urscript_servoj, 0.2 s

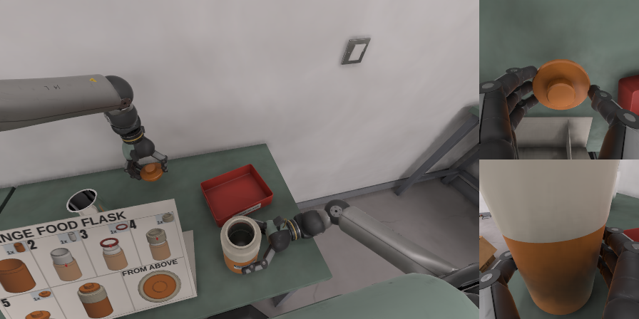R joints -5 46 -22 106 -59 34 102, 330 -75 63, -5 100 -8, 100 5 0, 94, tips 0 -59 145, 23 52 147, 0 53 147, -23 53 147. L joints 107 17 -128 71 -64 26 -131, 643 173 124, -1 0 -100, -11 -99 0, 74, tips 0 49 145, 23 -37 146, 0 -43 147, -23 -36 147. Torso joints 730. Base. Camera 132 -21 657, 66 -17 -73, -25 -97 0
servoj([-0.0819, 0.7985, -0.3856, 1.8573, -1.0382, 0.5884, 1.7735]) # right
rq_move(64) # right
set_thumb([0.000, -0.059, 0.145]) # right
set_index([0.023, 0.052, 0.147]) # right
set_middle([0.000, 0.053, 0.147]) # right
set_ring([-0.023, 0.053, 0.147]) # right
servoj([1.8717, 0.2910, -2.2352, 1.2378, -1.1094, 0.4599, -2.2943]) # left
rq_move(106) # left
set_thumb([0.000, 0.049, 0.145]) # left
set_index([0.023, -0.037, 0.146]) # left
set_middle([0.000, -0.043, 0.147]) # left
set_ring([-0.023, -0.036, 0.147]) # left
set_torso([0.730])
set_base([0.000, 0.000, 0.0000])

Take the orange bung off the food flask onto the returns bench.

servoj([-0.0798, 0.7971, -0.3903, 1.8509, -1.0389, 0.5901, 1.7674]) # right
rq_move(94) # right
set_thumb([0.000, -0.026, 0.144]) # right
set_index([0.023, 0.034, 0.147]) # right
set_middle([0.000, 0.034, 0.147]) # right
set_ring([-0.023, 0.034, 0.147]) # right
servoj([1.7578, 0.3201, -2.2117, 1.1096, -1.1126, 0.4034, -2.3967]) # left
rq_move(137) # left
set_thumb([0.000, 0.028, 0.143]) # left
set_index([0.023, -0.027, 0.145]) # left
set_middle([0.000, -0.026, 0.145]) # left
set_ring([-0.023, -0.027, 0.145]) # left
set_torso([0.733])
set_base([0.000, 0.000, -0.0002])
